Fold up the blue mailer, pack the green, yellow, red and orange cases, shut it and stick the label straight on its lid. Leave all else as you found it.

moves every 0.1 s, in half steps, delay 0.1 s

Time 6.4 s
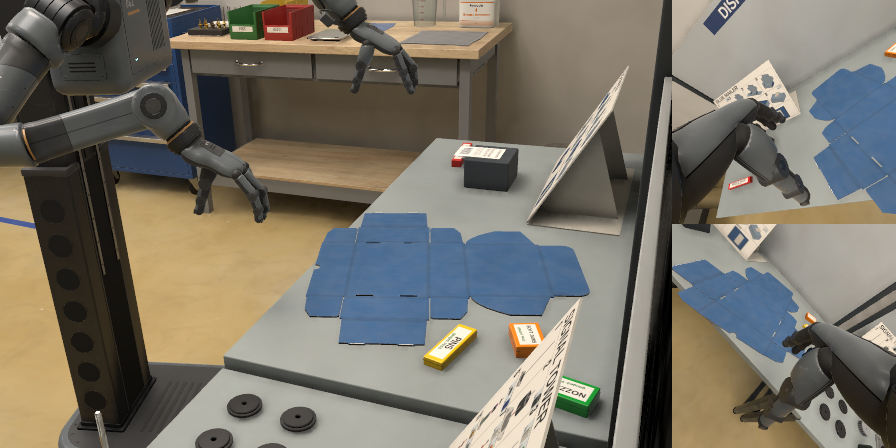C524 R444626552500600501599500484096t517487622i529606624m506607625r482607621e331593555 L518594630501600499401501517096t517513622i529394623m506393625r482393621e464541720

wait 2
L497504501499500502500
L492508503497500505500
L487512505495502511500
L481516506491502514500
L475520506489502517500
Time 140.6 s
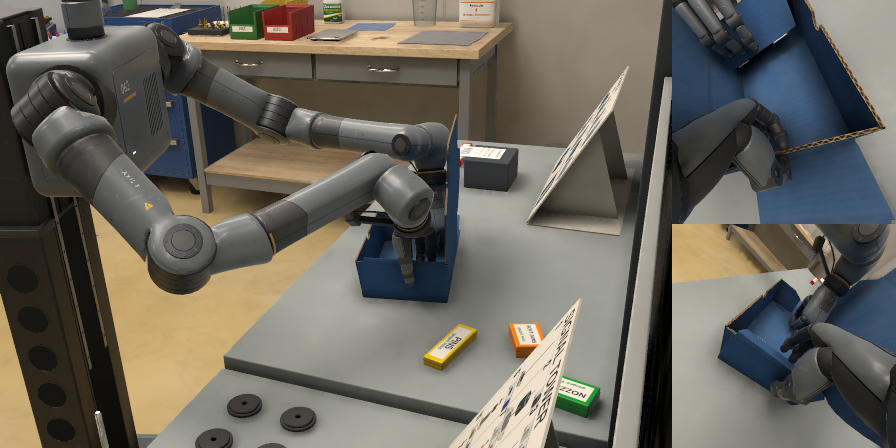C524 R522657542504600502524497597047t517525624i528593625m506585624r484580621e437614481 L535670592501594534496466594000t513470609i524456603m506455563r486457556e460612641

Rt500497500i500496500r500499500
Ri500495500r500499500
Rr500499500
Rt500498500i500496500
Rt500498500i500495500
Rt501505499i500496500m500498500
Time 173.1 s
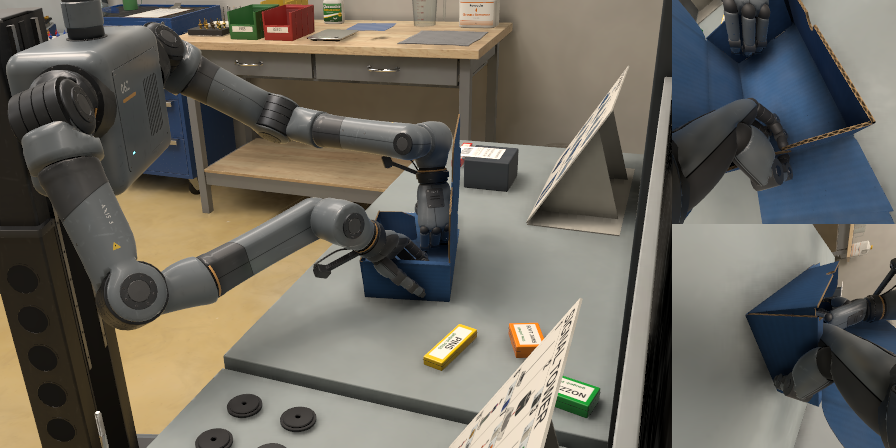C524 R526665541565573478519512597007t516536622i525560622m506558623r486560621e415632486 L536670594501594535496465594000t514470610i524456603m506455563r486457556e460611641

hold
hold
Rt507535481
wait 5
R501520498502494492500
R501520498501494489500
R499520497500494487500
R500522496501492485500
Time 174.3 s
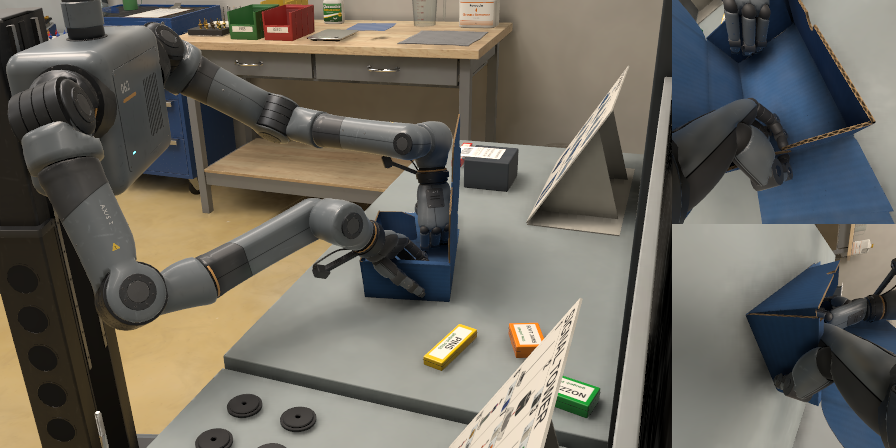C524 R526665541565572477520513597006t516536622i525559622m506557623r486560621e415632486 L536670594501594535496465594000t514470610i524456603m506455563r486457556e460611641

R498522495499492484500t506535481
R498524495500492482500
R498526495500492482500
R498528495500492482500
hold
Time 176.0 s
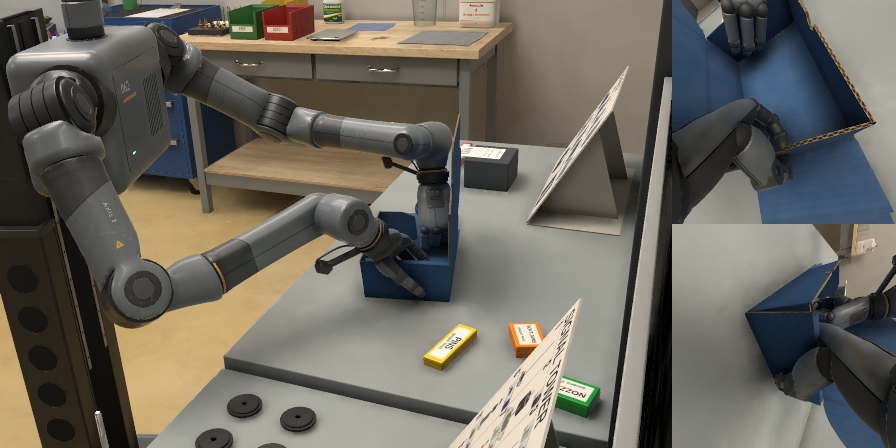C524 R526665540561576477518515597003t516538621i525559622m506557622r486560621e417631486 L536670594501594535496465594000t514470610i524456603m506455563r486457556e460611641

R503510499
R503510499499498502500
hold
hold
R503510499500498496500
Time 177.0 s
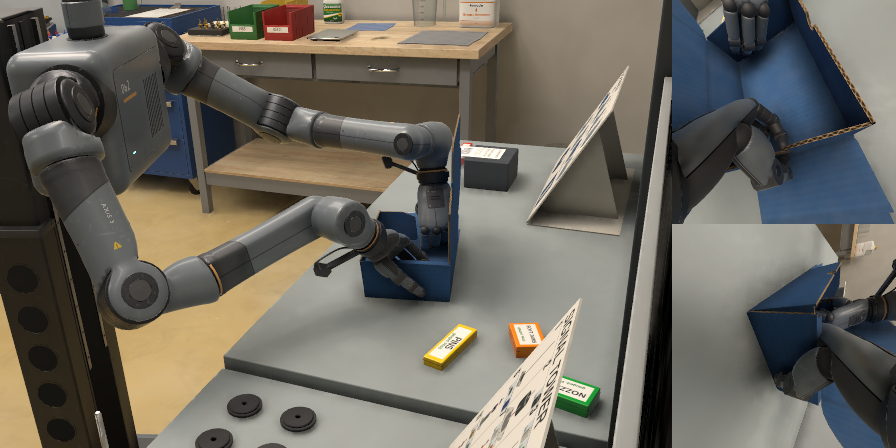C524 R526665540565572476519515597003t517538622i525559622m506557623r486560621e415632486 L536670594501594535496465594000t514470610i524456603m506455563r486457556e460611641

R496522498496496480500 L504510502
R495524497497494479500
R495526497498494481500
R496528498497494483500
hold
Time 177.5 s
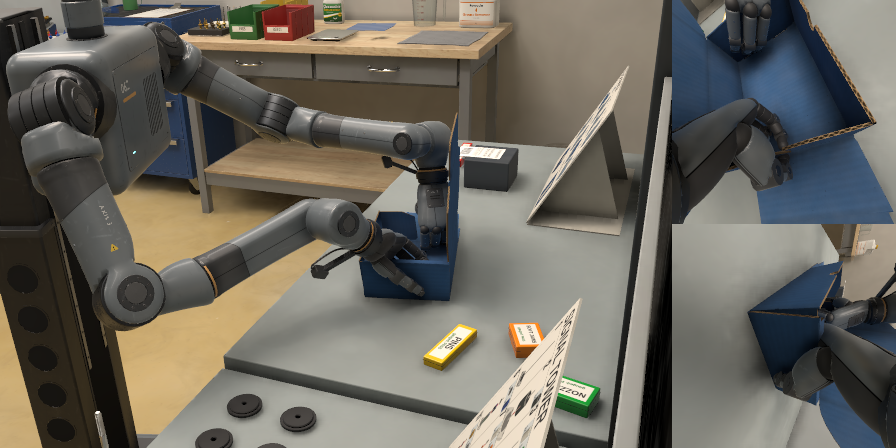C524 R526664540567569474521515597004t518538622i525559622m506557623r486560621e414633487 L536670594501594535496465594000t514470610i524456603m506455563r486457556e460611641

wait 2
R497528496t503528486i499491496m500494497 Lt507474485i499511493
R498528495t502523490i500494498m500496498 Lt506478487i499508495
R500530496t502519492i500496499m500497498 Lt506480489i500507497
R501532494t502517493i500497499 Lt505481490i499506498
R502532492t501515494i500498499m500498499 Lt505482491i500505499
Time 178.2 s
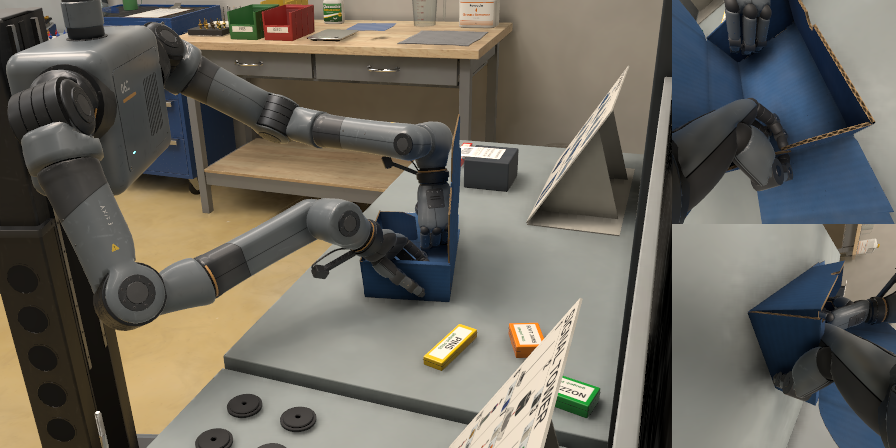C524 R526665540567569474521516597005t518537622i525559622m506557623r486560621e414633487 L536670594501594535497465594000t515470610i524456603m506455563r486457556e460611641

R502534492t501514495i500499500 Lt505483492i500504499
R502536492t500513495m500499500 Lt505484492
R502538492i500499500 Li500503499
Rt500512496
Lt504485493i500503500
Ri501500500
Rt500512496
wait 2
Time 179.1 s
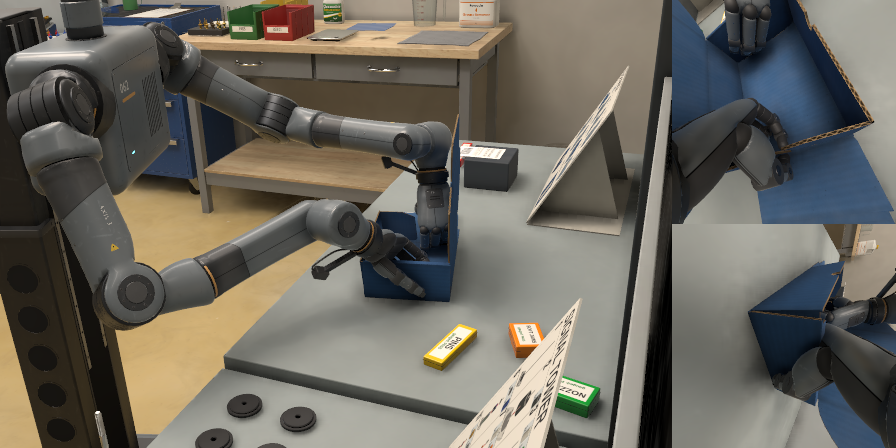C524 R526665540568569474521516597006t518536623i525560623m506557623r486560621e414633487 L536670594501594535497465594000t515470610i524456603m506455563r486457556e460611641

R505528494521502512500 L504506500t502492497i500501500
R510520498540508537500 L504504500t500500499i500501500
R513506500534506539500t502513496i500499500m500497499r500498500 L504502500t500501500i500499500
R509500500520500536500 L504500500t500501500i500498501
R508498502511498537500r500497499e547476509 L502494501t500502499i500497501
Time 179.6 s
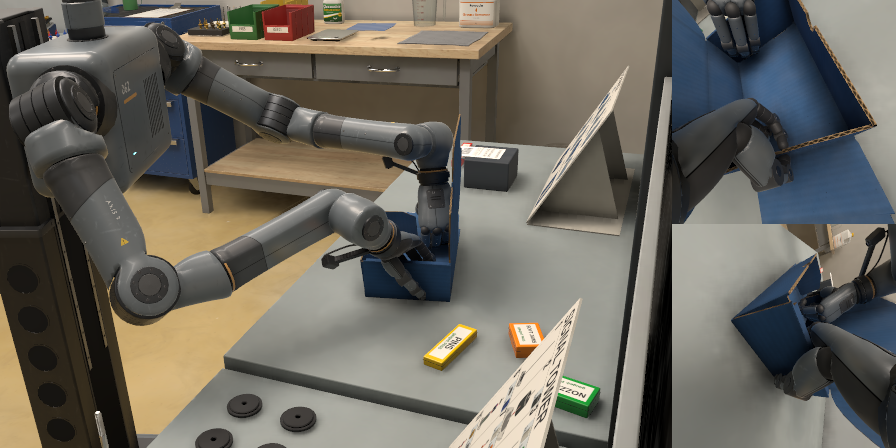C524 R527666540546588488524501597005t516537622i525559622m506559624r486560621e420629485 L536670594501594535497465594000t514472611i524456603m506455563r486457556e460611641

R508500502509500537500m500495499 L499484502t500503499i500497501
R508500502509500537500 L499462502t501505499i501487503m500501504r500501504
R507500499509500537500 L499444502t502508500i502481504m500500506r500502506
R505500498507500532500i500496499m500494497 L500438504498498499500t502511499i502478504m500500506r500500506
R505500498505502527500 L499434511496494500500t502513505i502479503m500500506r500501506
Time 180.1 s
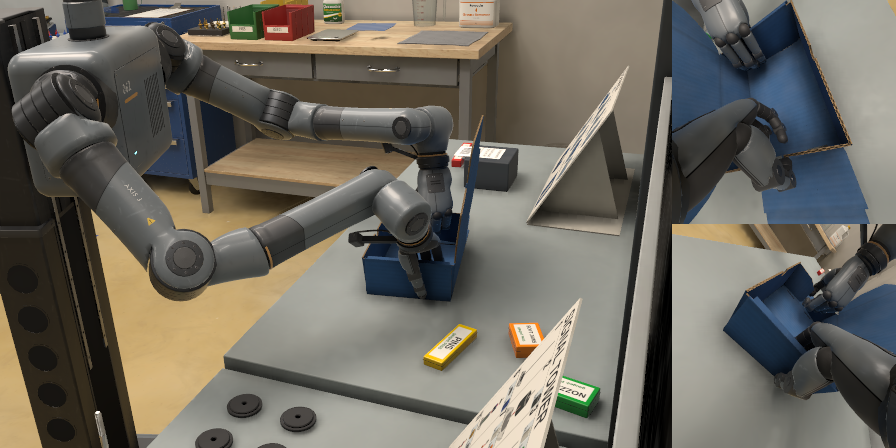C524 R527665541513599496523502597005t517538622i525560623m506559624r486558621e434622489 L536660594501594535496465594016t516479610i525439607m506456568r487459561e461610643

R503502499503502517500 L497416516491492500500t501513510i501482507m500500505r500501505
L494398517489490499500t501507507m500501504
L493390519489490499500t500502501m500500503
L494388522489490499500t500498496
L494388522491490500500t500498497
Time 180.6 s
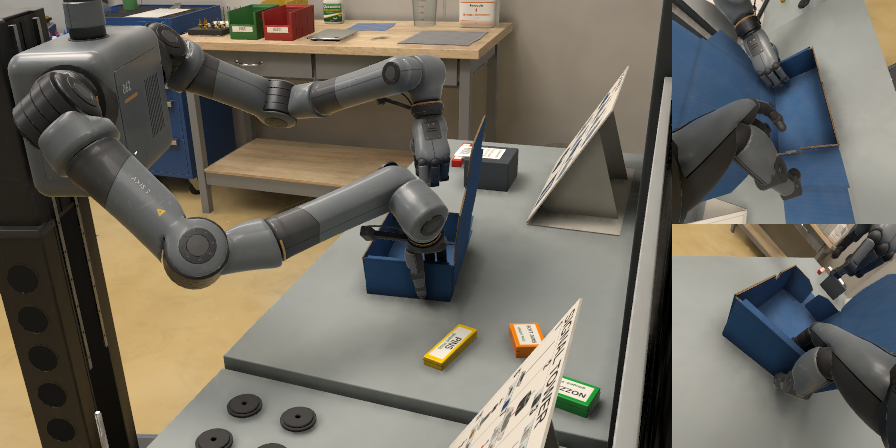C524 R527665541503600497523502597005t517538622i525560623m506558623r486558621e439618492 L535634599500597526488474596038t517492617i527418615m506456574r487460566e461605651

L495388520491490500500
L495390520489488499500
L493390523489488499500e511460519
L492390525488490501500e508446530
L491402527489490499500e503440539
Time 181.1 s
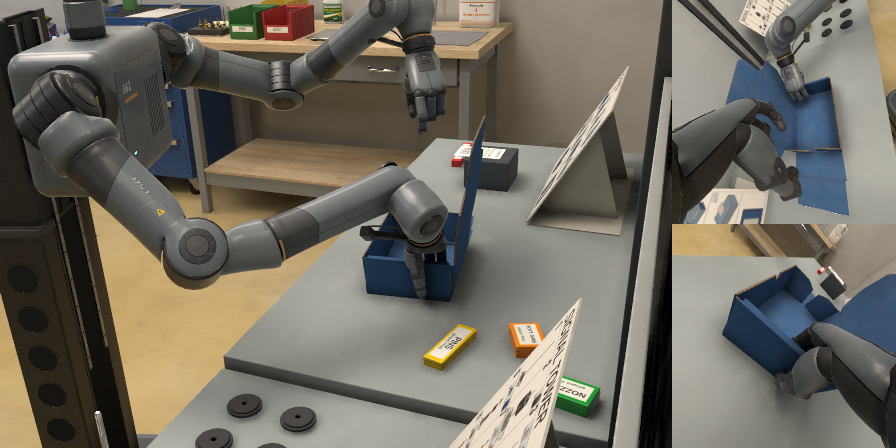C524 R527665541503600497523502597005t517538622i525560623m506558623r486558621e439619492 L533603604499599516478484596037t517490614i527418615m506456575r487460566e463597656

L489472537489490499500e477476551
L485550544489490499500e454526553
L488594543489490499500e442554545
Rm500494498r500500501 L491606538489490499500
L491602533489490499500
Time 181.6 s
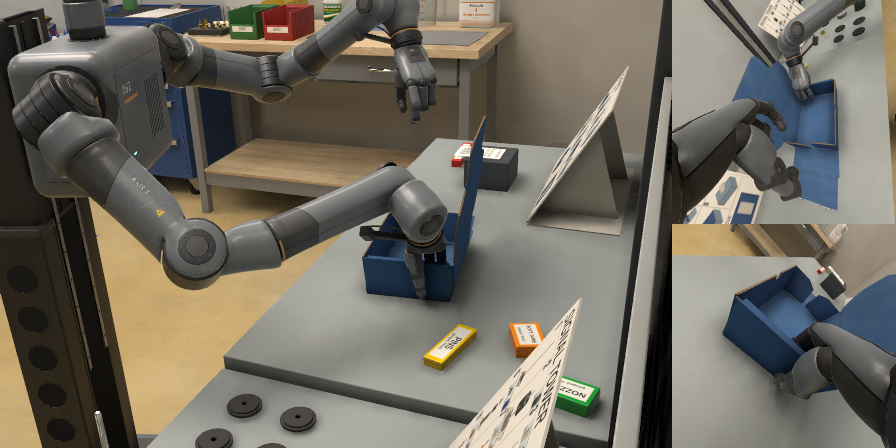C524 R527665541503600497523502597005t517538622i525560623m506558623r486558621e439619491 L530608614499600506468494595037t517490614i527418615m506456575r487460566e455595669

L491590529491490500500
Rr500497499 L492570521494494499500
L495550515496496498500
L498526508498498499500
L499508502
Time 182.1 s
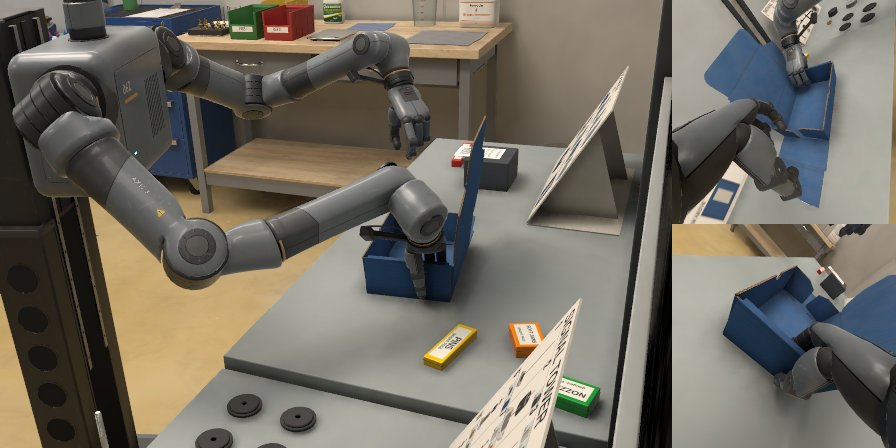C524 R527665541503600497523502597005t517538622i525560623m506558624r487557621e439619491 L528627620499600499462500593037t517490614i527418615m506456575r487460566e443606674

hold
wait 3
L498498499
L496496498
hold
hold
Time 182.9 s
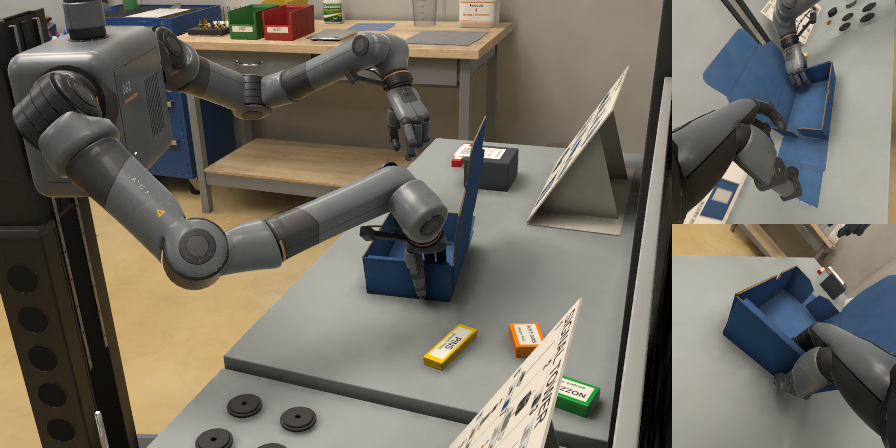C524 R527665541503600497523502597005t517538622i525560623m506558624r487557621e439619492 L527627620500600499462500593037t517490614i527418615m506456575r487460566e442607674

R493502492500496500500 L500500500
R485500484500494500500t501514496i500494498m500493498
R476500475500490500500t501514495
R470500470500486500500i499493497m500493497
R468502469500486500500t501514495i499492497r500498499
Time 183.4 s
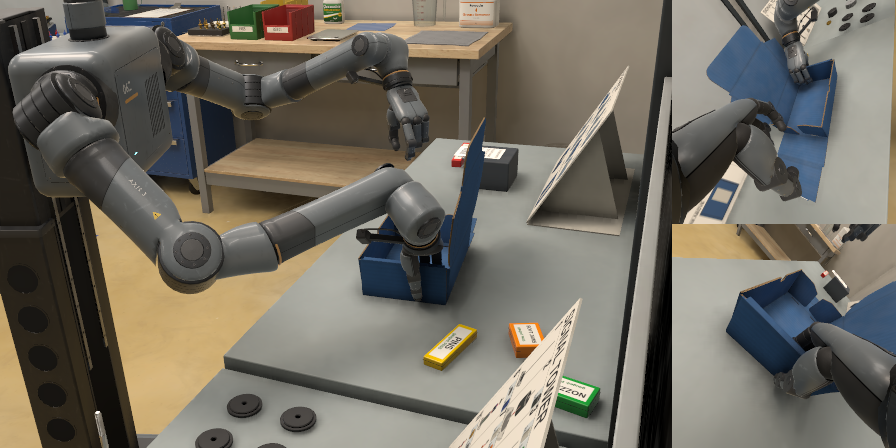C524 R524665538503600497518502598004t517538623i525560623m506558624r487556621e437619489 L527627620499600499462500593037t517490614i527418615m506456575r487460566e442607674

R470500470502486501500
R471500473501488503500
R474500476499488502500
R480502481500490500500t500509497i500495499m500495498r500500501
R486502487500494500500
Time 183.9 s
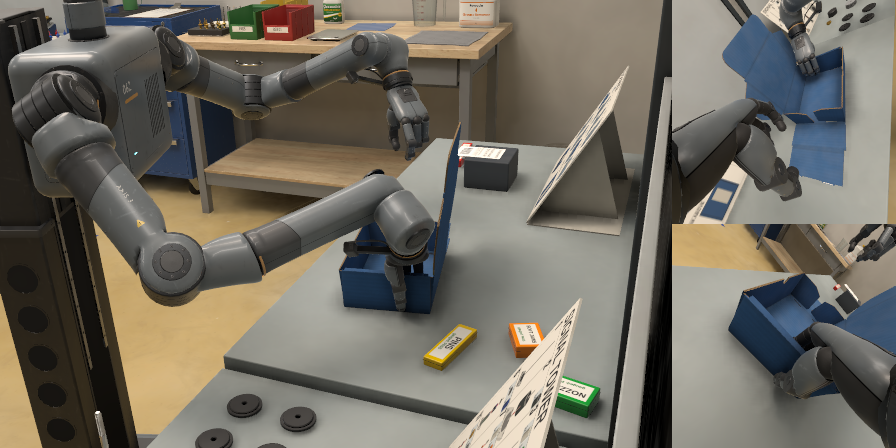C524 R516665530504600498506502600004t517538623i525561623m506557624r487555620e431620483 L527627620499600499462500593037t517490614i527418615m506456575r487460566e442607674

R493502492t500511496i499493498m500494498r500499500
Rt500513495 L500500500
Rt501514495i499491497m500493497r500500499
R500502500
Rt500511496i500493498m500495498
Rt500504499i500498499m500498499
Rt500499500i500501500m500501500r500500501
Rt500499500i500502500m500501500r500501501
Rt500498500i500502500m500502500r500502500
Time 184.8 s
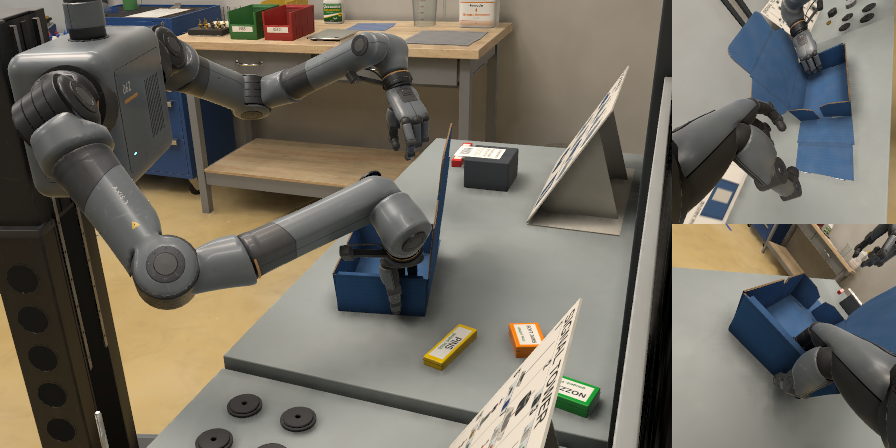C524 R514665528504600498503502600007t517537623i525562624m506558624r487556621e430620481 L527627620499600499462500593037t517490614i527418615m506456575r487460566e442607674

Rt500498500i500502500m500503500r500503500
Rt500492500i501506500m500508500r499508500
Rt500487500i501512501m500513500r499512500
Rm500510500
Ri500505501r499509500
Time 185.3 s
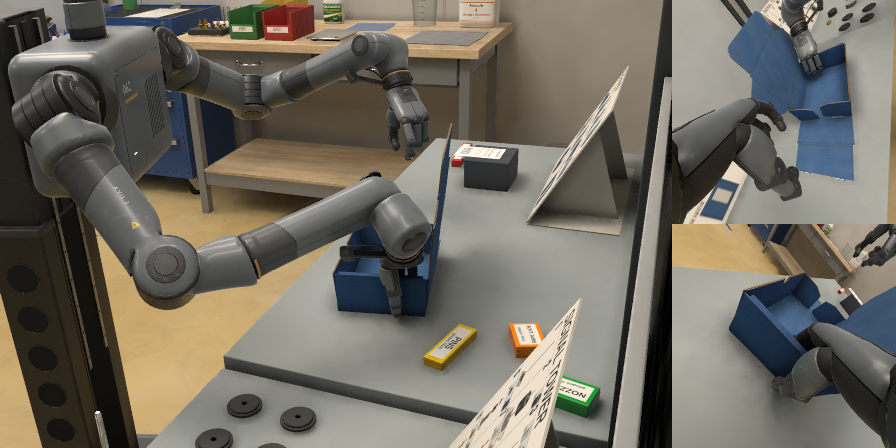C524 R514666528504600498503502600022t517529623i526569624m506567624r486564621e430620481 L527627620499600499462500593037t517490614i527418615m506456575r487460566e442607674

Rt499497500i500499500
Ri500497500
Ri500498500
R500496500
R500492500
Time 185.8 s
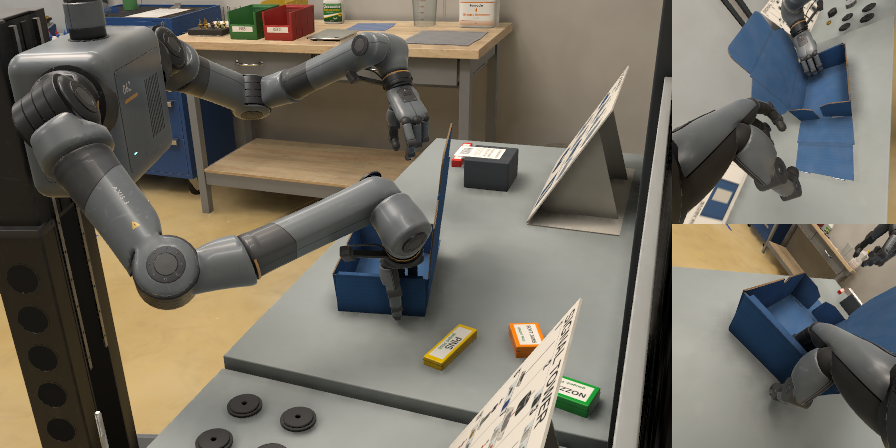C524 R514666528504600498503502600034t517522623i526572625m506572624r485572621e430620481 L527627620499600499462500593037t517490614i527418615m506456575r487460566e442607674

R500484500
R498474499
R498456499
R500440500
R501432498
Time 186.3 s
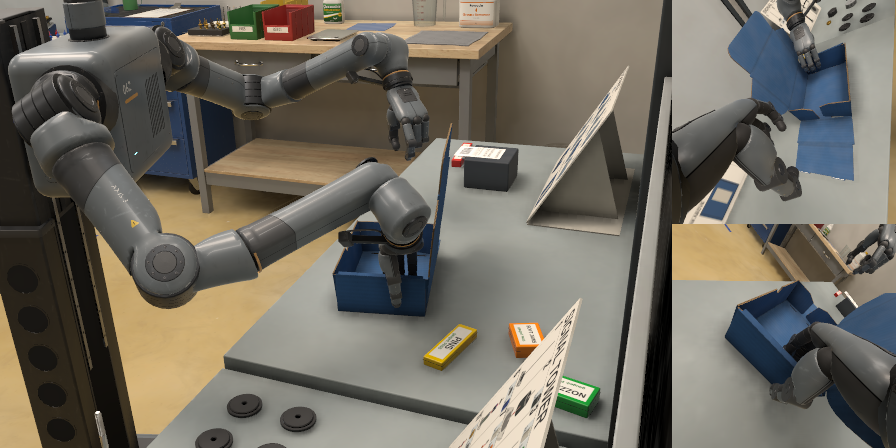C524 R514658528504600498503502600034t516522623i526572625m506572624r485572621e431619480 L527627620499600499462500593037t517490614i527418615m506456575r487460566e442607674

R501436498
R500462500
hold
hold
R500500500
hold
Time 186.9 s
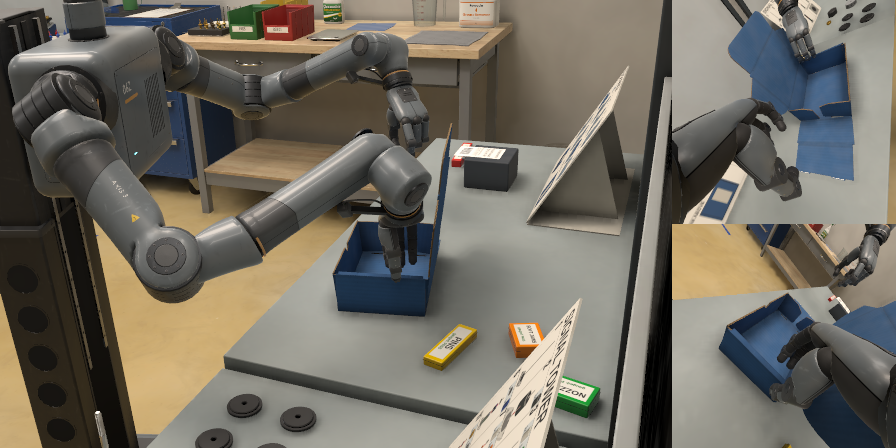C524 R514647528504600498503502600034t516522623i526572625m506572624r485572621e433616478 L527627620499600499462500593037t517490614i527418615m506456575r487460566e442607674

hold
R498498499
R496496500
R494496499
R496498500
hold
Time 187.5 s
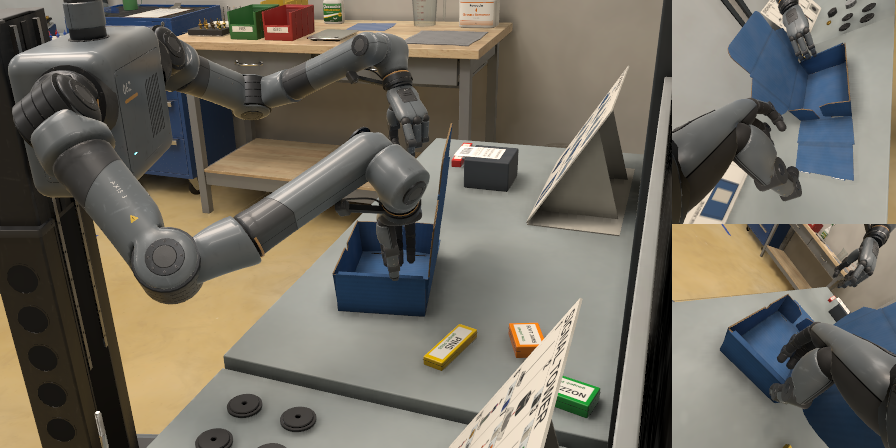C524 R513646528504600498503502600034t516522623i526572625m506572624r485572621e432616478 L527627620499600499462500593037t517490614i527418615m506456575r487460566e442607674

hold
R498478513502510501500t500502501i500497500m500498501r500497500 L500516500494508499500
R495456529501522503500t500504501i500495500m500496501r500495500 L503534499487520498500
R491462551501532503500i500495500m500495500 L503552499481530498500
R491488565501542503500t501505499m500498499r500497500 L502564501479538498500
